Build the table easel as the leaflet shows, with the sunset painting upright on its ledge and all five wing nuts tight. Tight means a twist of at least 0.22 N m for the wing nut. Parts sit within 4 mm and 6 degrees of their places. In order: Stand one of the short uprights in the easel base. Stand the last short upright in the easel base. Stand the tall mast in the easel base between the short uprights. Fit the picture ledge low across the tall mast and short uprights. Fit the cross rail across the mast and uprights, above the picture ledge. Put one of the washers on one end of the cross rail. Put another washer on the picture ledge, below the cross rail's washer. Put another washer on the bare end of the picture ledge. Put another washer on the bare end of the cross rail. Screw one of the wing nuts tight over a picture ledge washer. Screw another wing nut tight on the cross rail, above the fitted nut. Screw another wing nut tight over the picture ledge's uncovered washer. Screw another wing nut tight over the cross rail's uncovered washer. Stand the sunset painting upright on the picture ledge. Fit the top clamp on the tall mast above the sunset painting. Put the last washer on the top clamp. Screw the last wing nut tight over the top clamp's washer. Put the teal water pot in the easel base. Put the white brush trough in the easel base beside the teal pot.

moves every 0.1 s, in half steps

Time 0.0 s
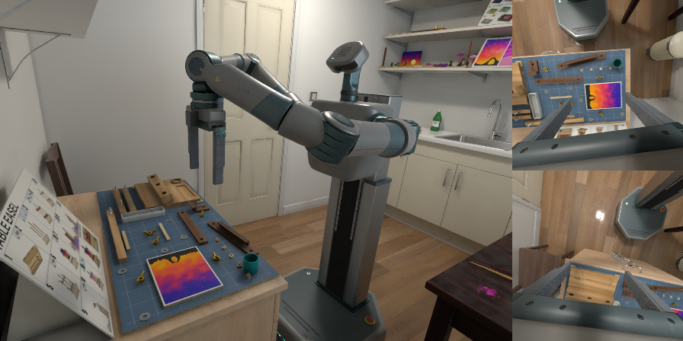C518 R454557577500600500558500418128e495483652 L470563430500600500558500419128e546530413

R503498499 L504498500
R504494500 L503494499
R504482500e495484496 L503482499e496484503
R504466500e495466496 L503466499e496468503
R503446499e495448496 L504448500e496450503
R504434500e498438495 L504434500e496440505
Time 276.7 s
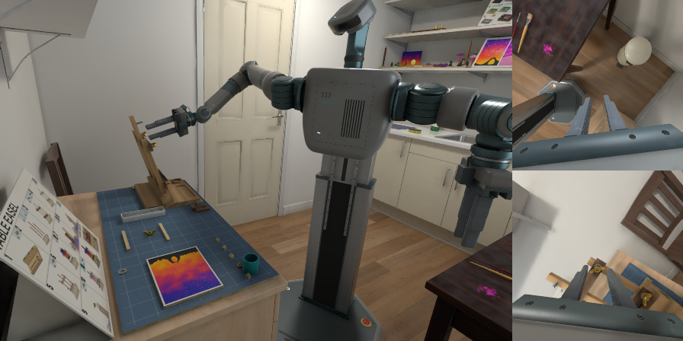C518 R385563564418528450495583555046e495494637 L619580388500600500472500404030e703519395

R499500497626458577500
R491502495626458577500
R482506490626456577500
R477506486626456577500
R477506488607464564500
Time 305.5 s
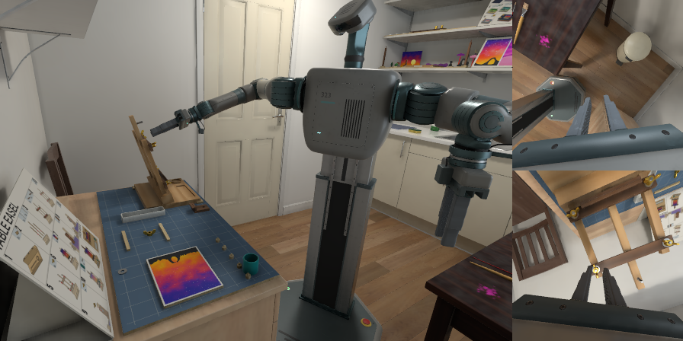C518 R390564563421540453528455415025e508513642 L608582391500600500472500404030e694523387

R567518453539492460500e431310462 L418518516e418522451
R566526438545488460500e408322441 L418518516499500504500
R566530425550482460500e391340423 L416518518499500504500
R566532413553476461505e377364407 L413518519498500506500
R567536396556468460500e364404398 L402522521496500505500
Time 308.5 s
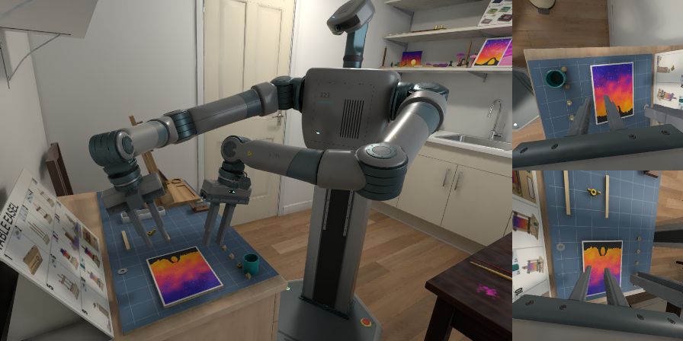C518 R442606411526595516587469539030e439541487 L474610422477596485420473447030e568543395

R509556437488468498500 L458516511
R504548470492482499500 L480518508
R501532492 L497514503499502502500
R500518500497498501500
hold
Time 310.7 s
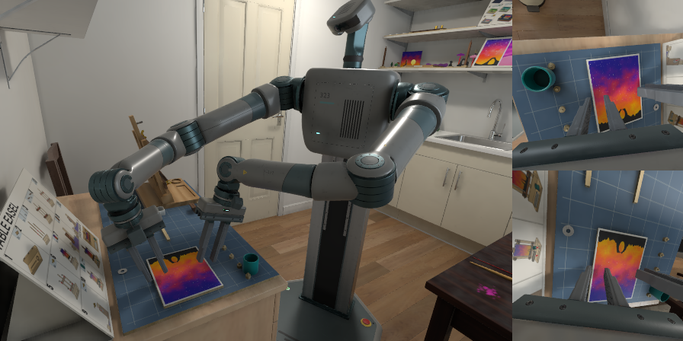C518 R443624405525595515582470549030e448548477 L472625422475595484418470451030e566550399

R504520501 L502522501
R504510501 L504512501
R503506503 L504506501
hold
R504500501 L502500501
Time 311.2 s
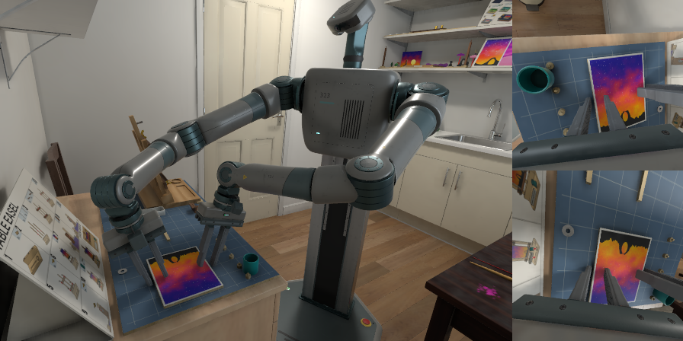C518 R443627406525596515582471549030e448549477 L472627422475595484418470451030e566551400

R509498505 L497498497
R514498507 L491498495
R516498510 L488498492
R516498510 L487498494
R514498509 L491498495
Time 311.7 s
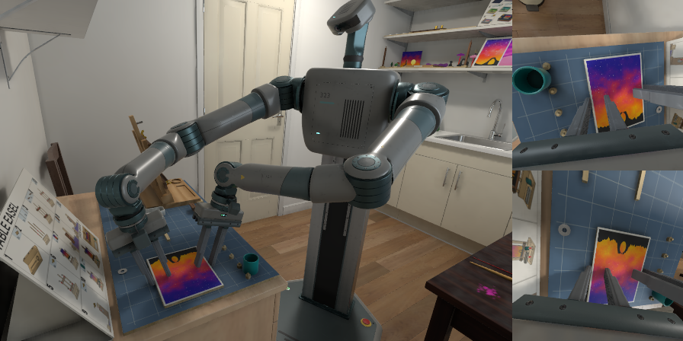C518 R445627406524596515582472550032e448549479 L470627422476596485418471451032e565551401

L490498492
R514498507
L492498493499500504500
R514498507503498497506 L494498494499500504506
hold
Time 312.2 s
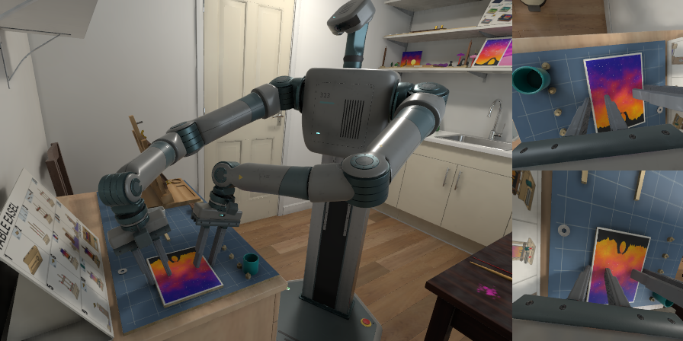C518 R445627407523596514583473550033e447549480 L470627422477596486417473451033e564550401

hold
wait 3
R514486507 L494484494
R516470508 L496468494
R525448513 L504446499
R537436521 L516430508
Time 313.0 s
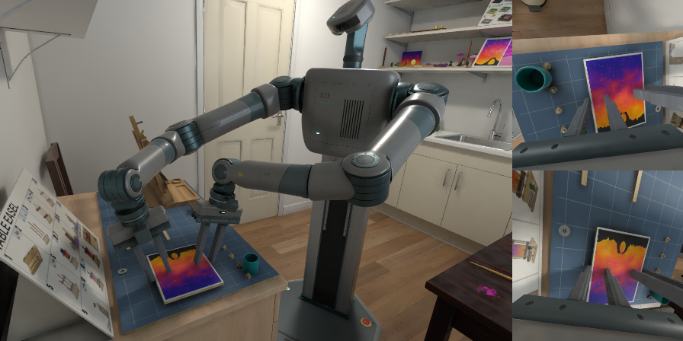C518 R445623407523596514583473550033e445548481 L470624422477596486417473451033e565549400

R556432534 L533426520
R570436543 L549430529
R582442549 L562438536
R588450553 L567444538
R591456554 L571450541
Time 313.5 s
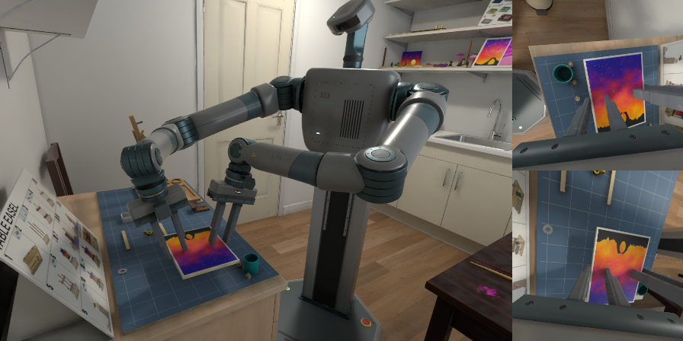C518 R456611414522597514583474550033e440547490 L481612429477596485418472451033e569545394

R593460557e485502533 L572454542
R594462558 L574458544
R596464558 L576460543e524490479
R599468557 L576464543e524492481
R599470557 L578466544e520494484
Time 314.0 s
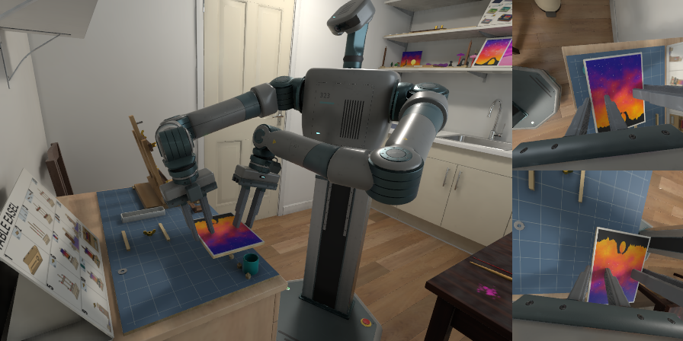C518 R472603424522597514583474550033e436546497 L497604439477596485417472451033e574543390

R599474557 L579470542e519498487
R600476555 L579472542
R600478555 L579474542
R598480555 L576476539e508486490
R583484547 L563480532e500466487
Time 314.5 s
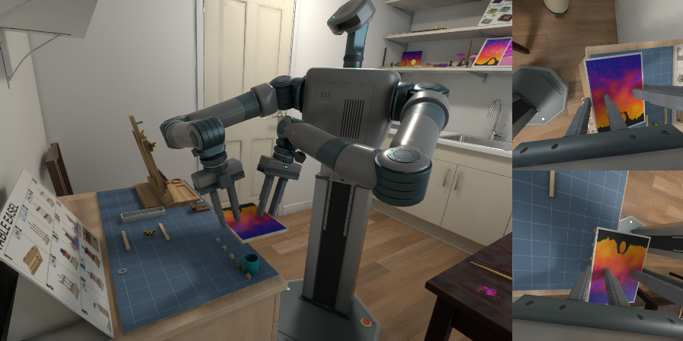C518 R489598434522597514583474550033e436548499 L514599449477596486417473451033e577543389

R567486538 L545484522e498464489
L524490510
R529496514 L508492503
R520498509
R516500508
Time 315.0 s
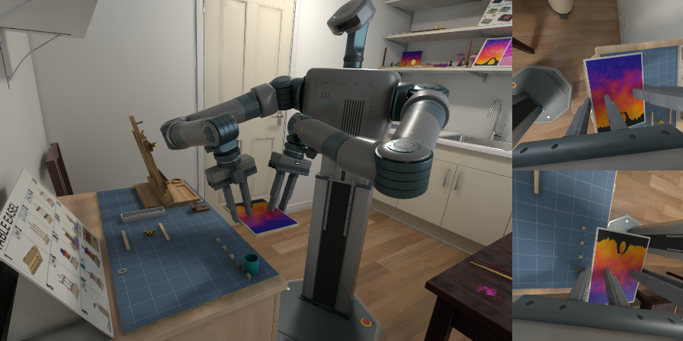C518 R496597437523596514583473550033e437549498 L521597453477596486417473451033e576539388

hold
L494496494
B500498497
B499493489
B498486477
B496478464
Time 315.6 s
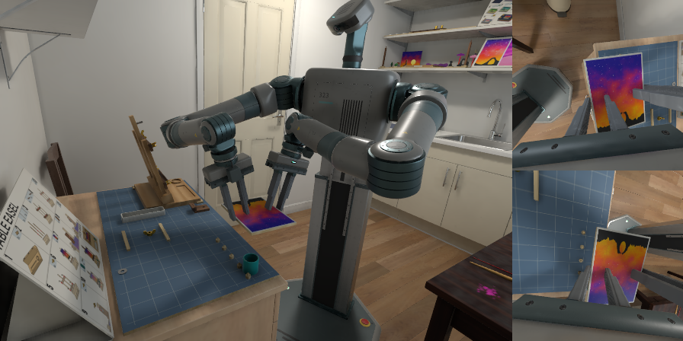C518 R492597442523596514584473547033e434549505 L518597456476596487416473453033e570539390

B495470452
B493464442
B492459434
B491455427
R515498506 B490452421
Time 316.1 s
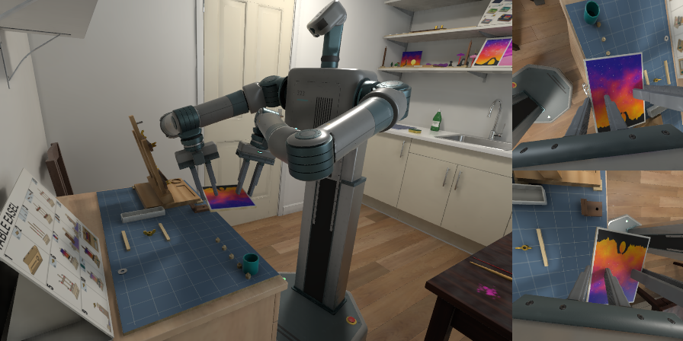C518 R464597478526596508592473528033e420549551 L492597486474596492408473472033e529539411

B489451418
B489450418
B490451420
B490453423
B491457429
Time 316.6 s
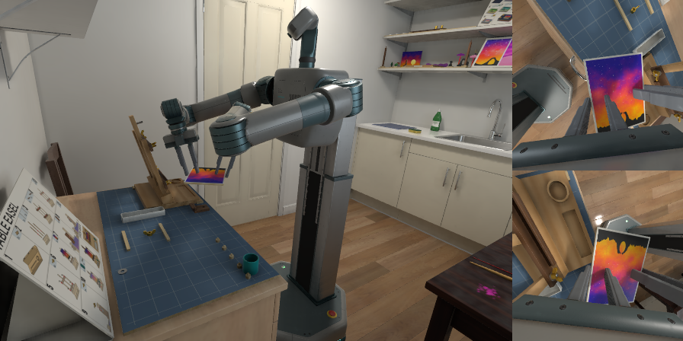C518 R439597535527596500596473501033e419549617 L468598535473596499404473499033e483539451

B492462437
B494468446
B495474456
B497481469
B498488482
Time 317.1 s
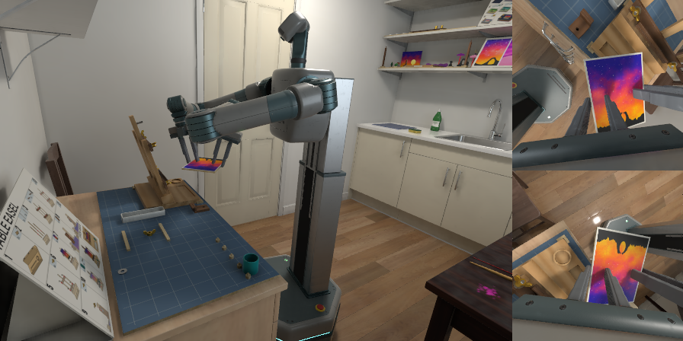C518 R433597573527596495595473484033e427549657 L462597568474596504405473517033e461539483

hold
hold
hold
hold
hold
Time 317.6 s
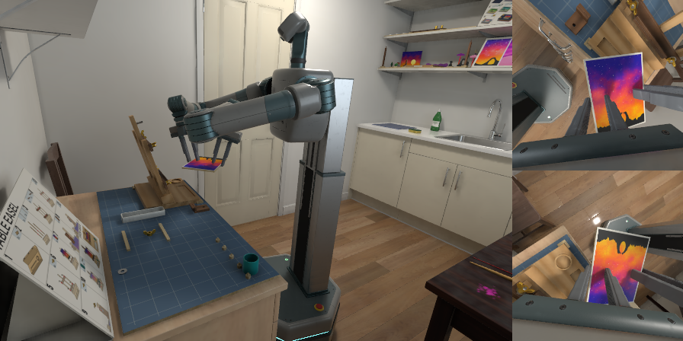C518 R433597575526596496595473482033e428549660 L462597569474596505405473518033e459539485

hold
hold
hold
E501500
E514500
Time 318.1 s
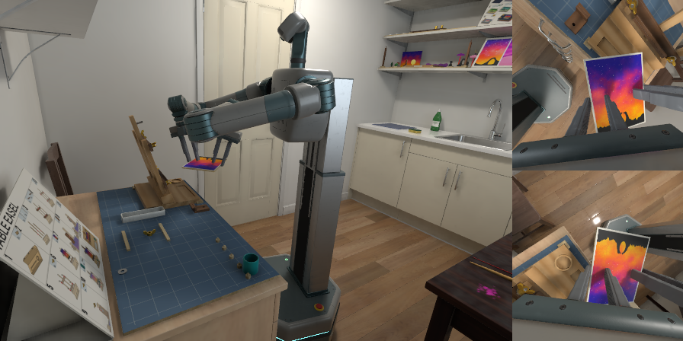C518 R433597575526596496595473483033e428549660 L462597570474596505405473518033e459539485

E541500
E575500
E605500
E619500
E616500
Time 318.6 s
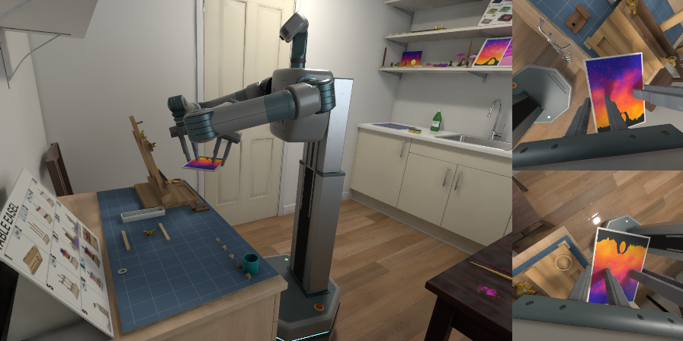C518 R433597575526596496595473483033e428549660 L461597570474596505405473518033e459539485

E593500
E558500
hold
hold
hold
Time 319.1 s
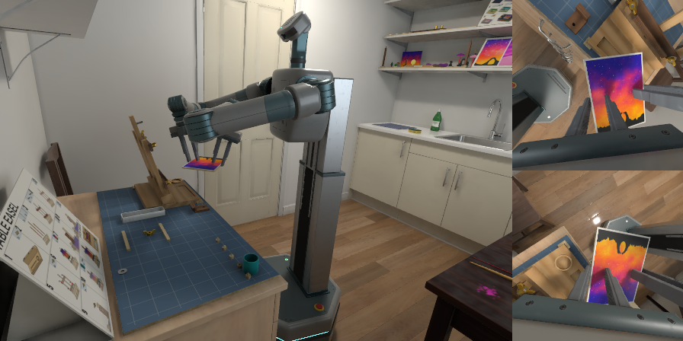C518 R433597575526596496595473483033e428549660 L462597570474596505405473518033e459539485

hold
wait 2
R500490487e490484491 L476486490
R484478478497500497500e483466486 L460476481501500509500
R469468473495504503500e482460490 L442472471498504514500
R462466473491510510500e489468501 L434474469494510519500
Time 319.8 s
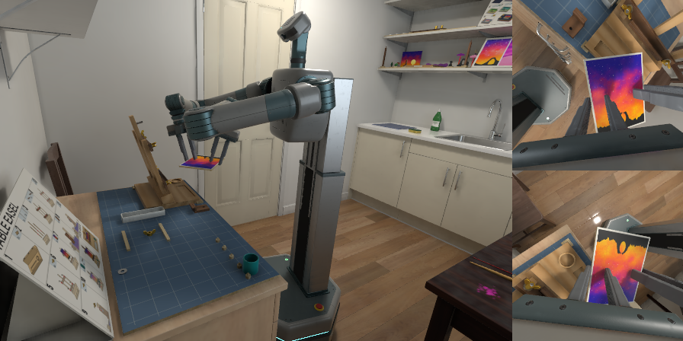C518 R429594573526597495595474482033e426544659 L458595568472596504406472519033e460536482

R466468481488514513500 L436478469490514524500
R473472487485518514500 L441480473488518526500
R480476491483520514500 L447482475488520526500
R484480491483520514500 L451486476486522523500
R487482489484520512500 L453486477486522523500
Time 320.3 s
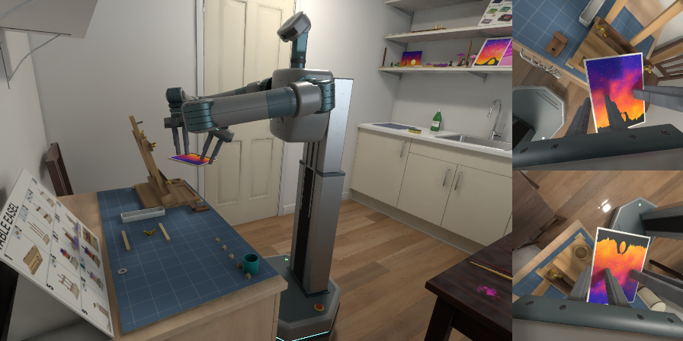C518 R420589571512598484594484471033e427541664 L448593562461592500413463533033e459529479

R488484490482520511500 L455486477486522523500
R490486491482520511500 L457486478486522523500
R492488491482520511500e519520531 L457484478486522523500
R495488490480518510500e521524527 L458484480485522522500
R495488490480518510500e523526528 L460484479485522520500
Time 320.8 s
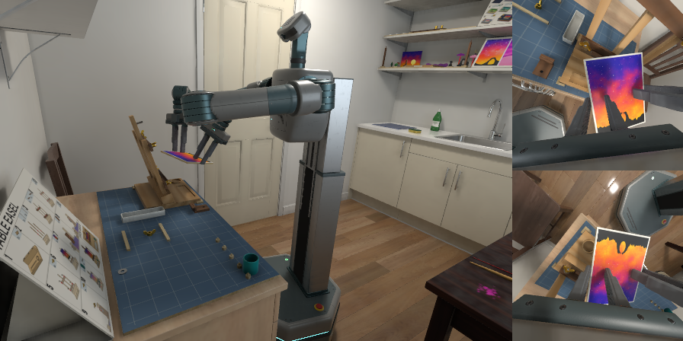C518 R416586571497596472591490459033e430542671 L441591557451587497424459550033e459524476

R495488490480518510500e522522530 L460482481483522520500
R497490489478518510500e522516530 L462482482483522520500
R498492487477518512500e524520531 L461482484483522520500
R498492487477516512500 L463482484483522520500
R498492485477516512500 L463480484483522520500
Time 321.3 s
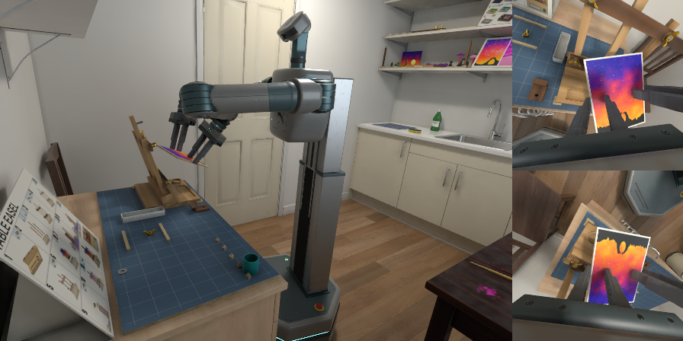C518 R412584570482590461584493447033e435545678 L434589552442581494437460566033e459517475

R498492485476514511500 L463478484481522519500
R499492483476514511500 L465478485481522519500
R499492483474514511500 L465478485481520519500
R500492481474512511500 L466478487481520519500
R500494481474512511500 L467478485479520519500
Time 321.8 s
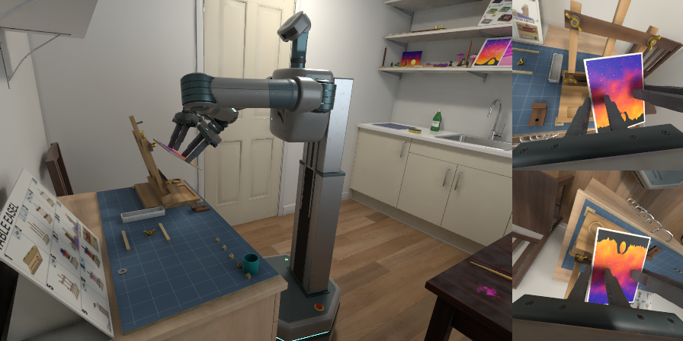C518 R409582569468581451578493438033e440550684 L428587547433574490450465579033e459511475

R498494479474510511500 L469476486479518519500
R498492479473510512500 L468476488479518521500
R497492476473508512500 L470476488479516521500
R500492475472508514500 L470476488477516520500
R498492472472506514500 L471474487477516520500
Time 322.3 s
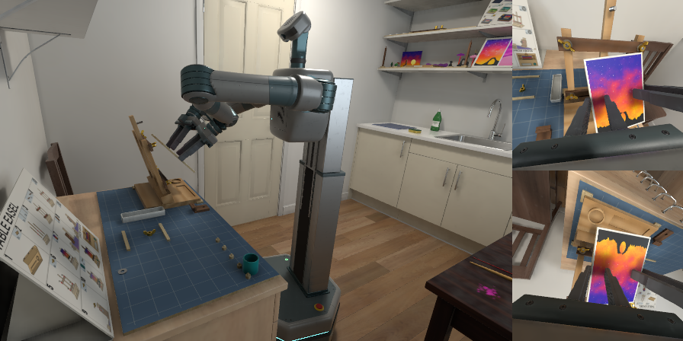C518 R406581567455568442572489432033e446556688 L423583543424564486462474589033e459506477

R496492472472506514500 L471474487477514520500
R495490469472504516500 L473474487478514523500
R496488467473502519500 L474476488480512523500
R494486465476498522500 L475476486481510526500
R493484462478496524500 L476478484483506528500
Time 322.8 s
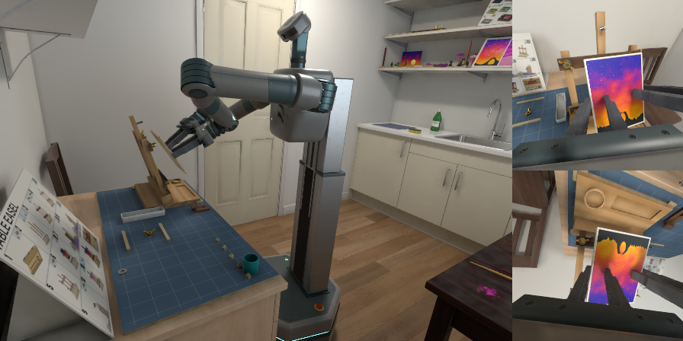C518 R403579564444551435569487429033e453565689 L418579539416551481470486594033e458502480

R491482462480496525500 L476478484485506529500
R492484460481494526500 L478480485487504529500
R492484460481494526500 L478480483487506529500
R492484460484494524500 L478482483487504527500
R493488462488494517500 L477486486491506520500
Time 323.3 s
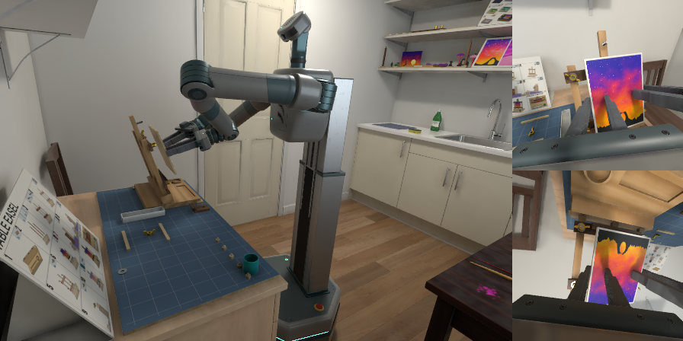C518 R399577559436532430572491431033e459575686 L414576533408532477473492596033e457504483

R492492466493496510500e496516478 L480490490496504513500e499494502
R494496471e490506486 L482494497
R499498477 L487496500
L490496505
hold
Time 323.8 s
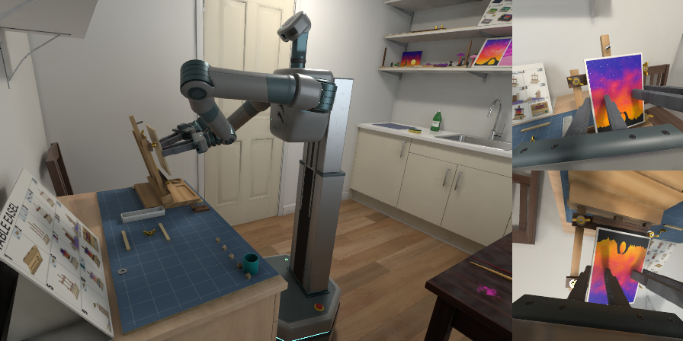C518 R396576556434527430571493430033e459577683 L411576530407527475473493596033e457504484

hold
hold
R501504484500492500500 L489502507
R491510481 L480508504504504501500
R481514473 L469512499
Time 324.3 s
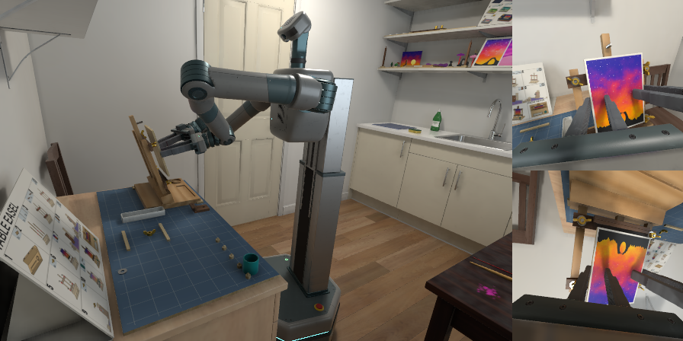C518 R394577555435527429572493431033e459577683 L409577530407527475472493596033e457504483

R480514471 L466512496
R484514472 L470512495
R493514475 L479514500
R504516480 L490514505
R511518485 L497516510
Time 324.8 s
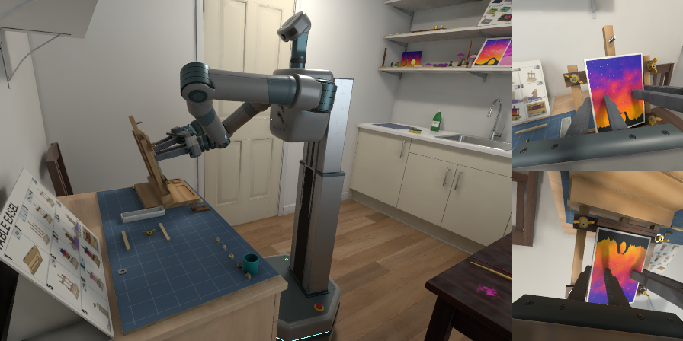C518 R390580553435527429572493431033e457578680 L405580527407527475472493596033e457506481

R512516487 L499514510
R512512487 L499510510
L497506510
R511504485501494498500
hold
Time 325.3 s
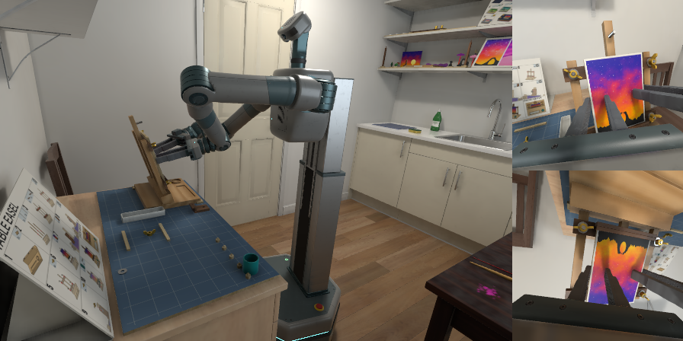C518 R390583553435528429572493431033e459579680 L405583528407527475472492596033e457508482

hold
hold
R507500490 L499496504
R504500495 L503496499
R500500500 L504496495
R500498506 L509496492e508508475
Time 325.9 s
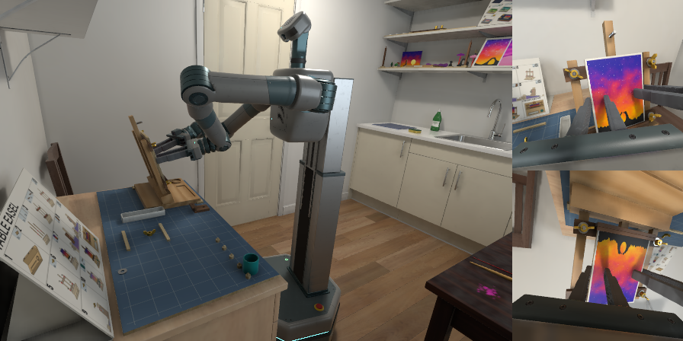C518 R390583553436528428573493432030e458578681 L405583527407527477474492596030e457508481

R510494516 L523492495e509520471
R521490526 L536490499503500499500e508522473
R537492522 L545490495508498494500
R552500508504500495500 L550494482517496485500
R575522475517502478500 L555502444535488469500
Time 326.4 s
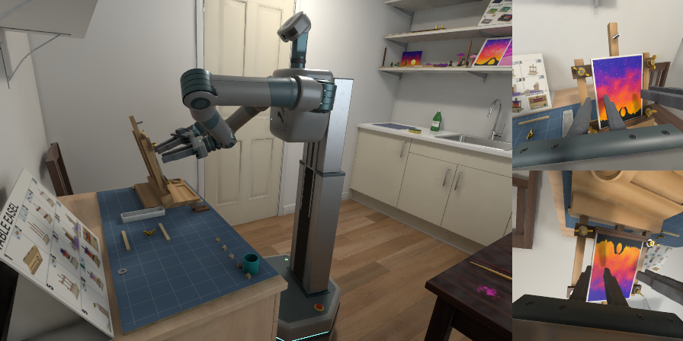C518 R396582557437529428574492433030e461577686 L412581526408533478472488595029e459510475

R599542445533504462500 L566508403552480456500
R617558422547506445500e409506362 L579512376563472446500e618450306
R626566412555506438500e400506319 L591510365566466445500e645446305
R631568409559508433500e401500282 L600508368566458443500e662446320
R633568410561510431532 L608504370562452442500e672448340
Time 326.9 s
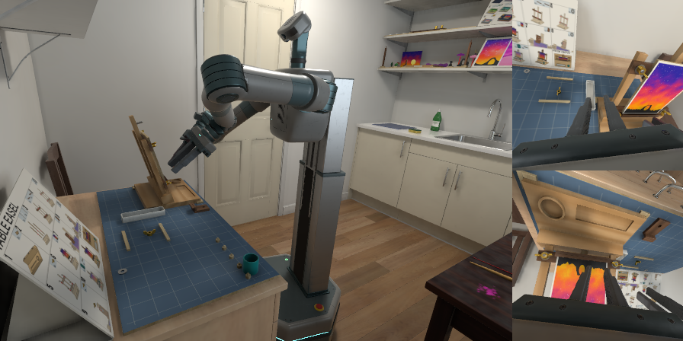C518 R418595541454571447566487426030e446579660 L429584501433572482444466575029e482502440

R632566407563514432500e436488243 L615502375560446441500
R631560403565516434500e443454249 L623500377556440442500
R627556402564516436500e446418265 L629498383550434442500
R621552402562516442500e455394289 L632494388543428442500
R601546412550514455500e473400326 L637490396536424444500
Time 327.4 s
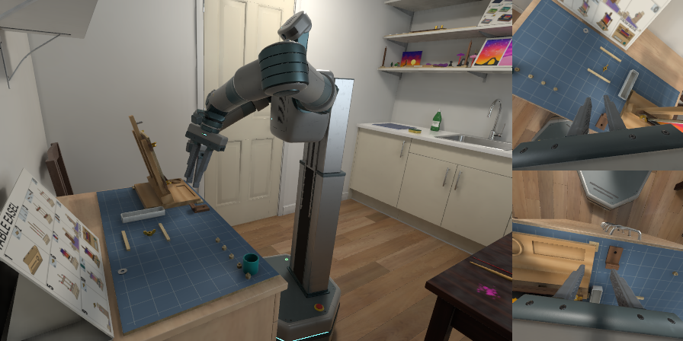C518 R444608521490599488553496415062e434570612 L454584476472596493408476530029e516495416

R580540425535512469500e488416364 L642488402531418447500
R552534449518508483500e494444418 L648484410524414457500
R527532473e496468461 L649482419517410467500
R509522490 L643484438509414480500
R503512499 L628486454504420489500
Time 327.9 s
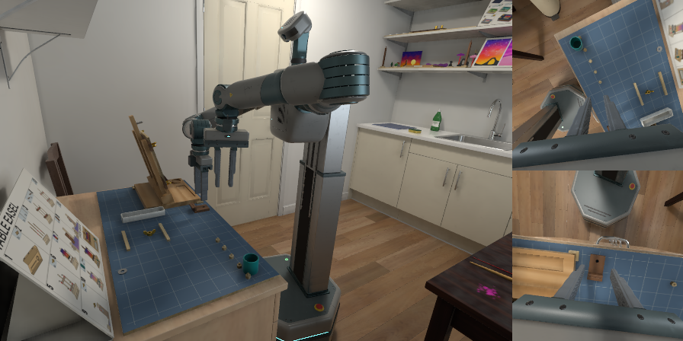C518 R452615512499600501549501413062e432558594 L482581459498600501405498469029e547498408

L595488471500438494500
L564492482499456496500
L534496492497476495500
L516498497
R501498503
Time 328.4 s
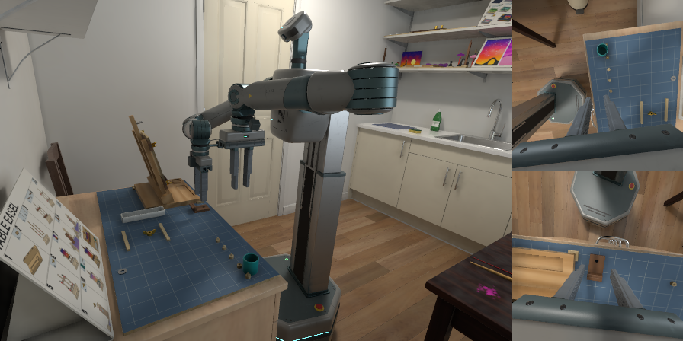C518 R452615512500600500549500413062e432558594 L493580456500600500416500446029e561502406

hold
hold
hold
R501498503
R499498504 L501498504
hold
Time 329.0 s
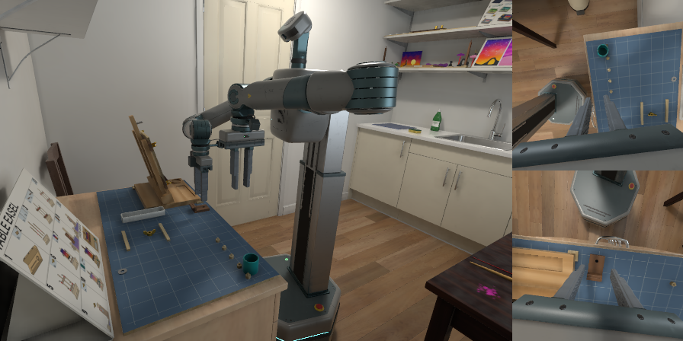C518 R452615512500600500549500413062e432558594 L493580455500600500416500446029e561502406

hold
R501498504
hold
hold
R501514504
R500530506
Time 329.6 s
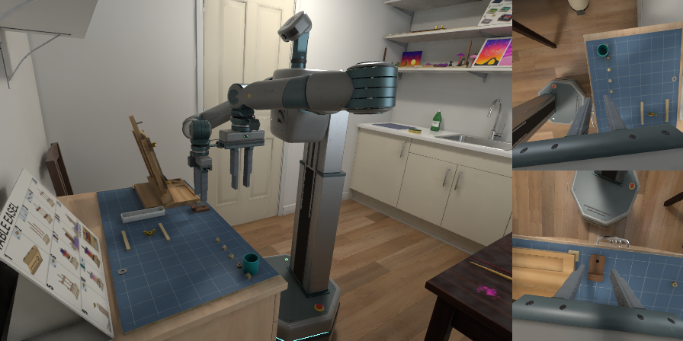C518 R452616512500600500549500413062e432558594 L493580456501600500416500446029e561502406

R500550508
R500560506498500499500
R501556504
R501546504
R499530502
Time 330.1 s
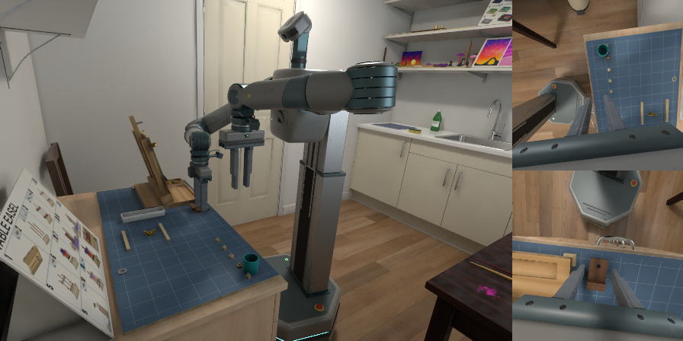C518 R452627513500600500549500413062e435564596 L493580456501600500416500446029e561502406

R501518503
R499508502
R501504503
hold
hold
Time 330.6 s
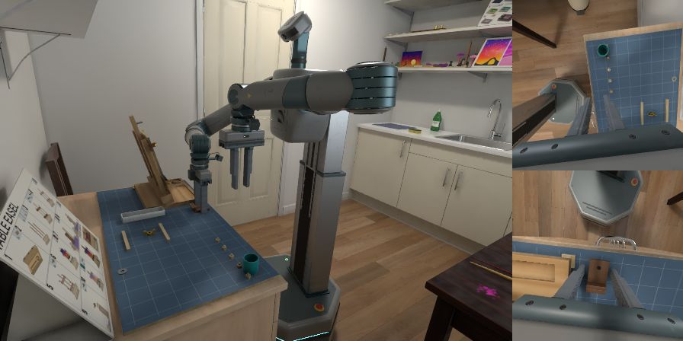C518 R451629513500600500549500413062e435565597 L493580456501600500416500446029e561502406

R501498503500500500460
R501498503500500500460
R501498503500500500460
R502498501500500500490
R502498501500500500490
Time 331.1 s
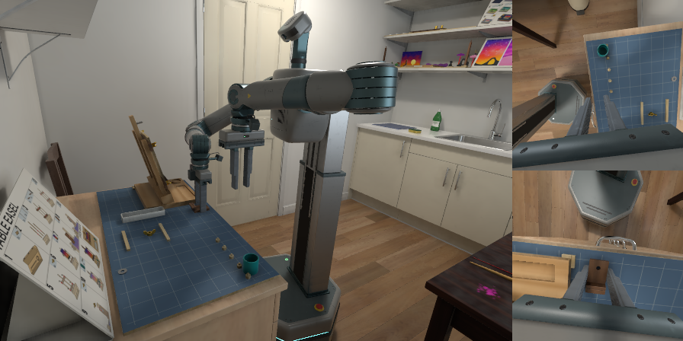C518 R452629513500600500549500413043e435565597 L493580456501600500416500446029e561502406

R501498503500500500490
hold
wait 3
R502480501500498500500
R499462502500492500500
R492440506499470502500
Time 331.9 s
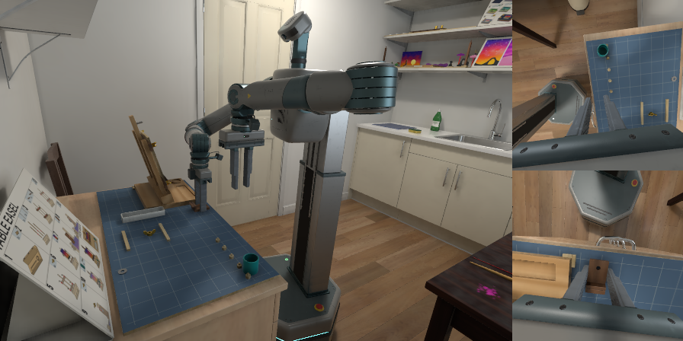C518 R452627513500600500550500413043e435564597 L493580456501600500416500446029e561502406

R484430512498444506500e467440506
R471422518496420513500
R462416522493410523500
R454414525492406533500
R450414524492406539500
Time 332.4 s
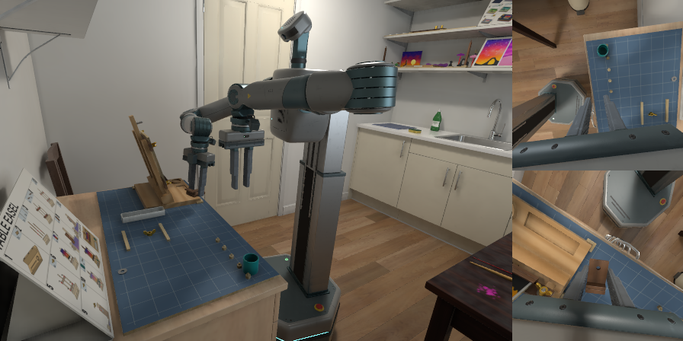C518 R445612516490599494586505448043e427551601 L493580456501600500416500446029e560502406

R448414526496408545500
R447416527499410550500
R445414527504412554500e467402544
R445416529507414557500e470396549
R443414528512418561500
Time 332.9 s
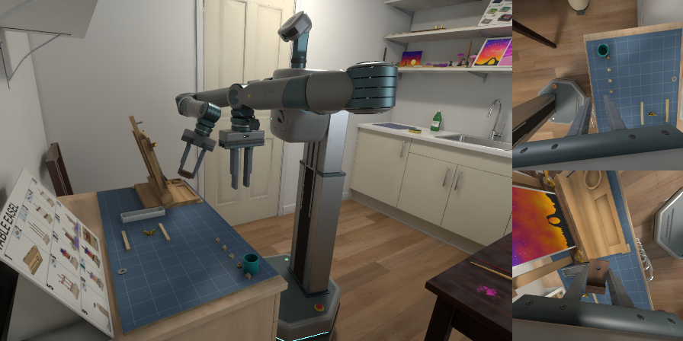C518 R434595521464591479592538509043e419532611 L493580456501600500416500446029e561502406

R442416530516422562500
R442414532521426565500
R442414532525428569500
R439414533528432570500
R440416531532436573500
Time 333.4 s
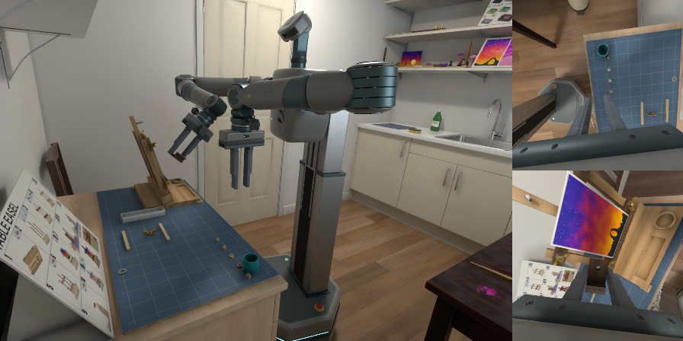C518 R422578527441573465548567557043e416511620 L493580456501600500416500446029e561502406

R439416533535440574500
R441416534539444577500
R441416536544450579500e512402527
R441416536546454580500e516402522
R441418536551460579500e519404519
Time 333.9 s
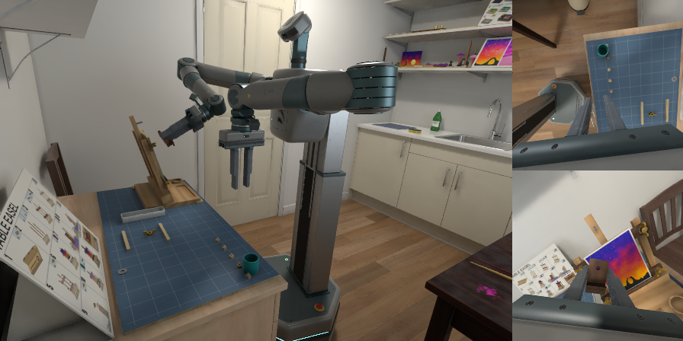C518 R409561533424547455485555582043e418492627 L493580456501600500416500446029e561502406

R442422536554464576500e515434532
R446434533556470568500e510460541
R452448527556474555500e506488554
R462468515542482539500e501504544
R471482506526490523500e497514530
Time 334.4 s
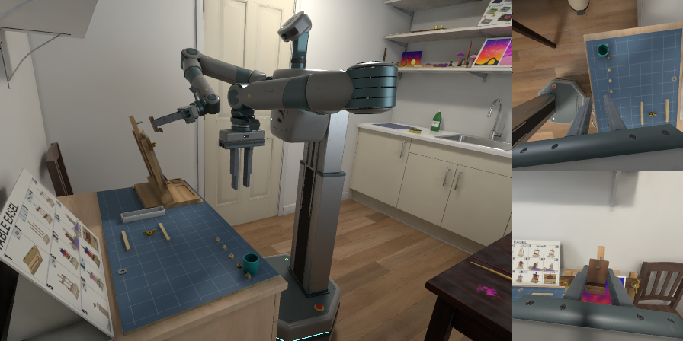C518 R398549539418529451451507587043e421483635 L493580456501600500416500446029e561502406

Re495514515
R494498500505498504500
hold
hold
hold
